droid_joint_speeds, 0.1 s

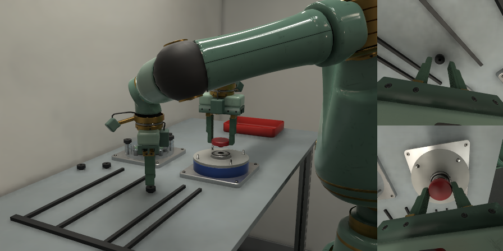R joints 85 4 -91 96 -138 108 -38, 392 52 915, 0 0 -100, -100 -9 0, 49. L joints 81 47 -92 97 104 -93 109, 488 251 859, 0 0 -100, 50 -87 0, 36. Torso joints 325. Base. Camera 5 981 1195, 45 -86 -24, -89 -46 0

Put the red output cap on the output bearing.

[-0.06, -0.02, -0.04, -0.04, -0.03, -0.06, 0.02, 0.65, 0.00, 0.01, 0.00, 0.00, 0.00, 0.01, -0.01, 0.67, 0.000, 0.000, 0.000, 0.00]
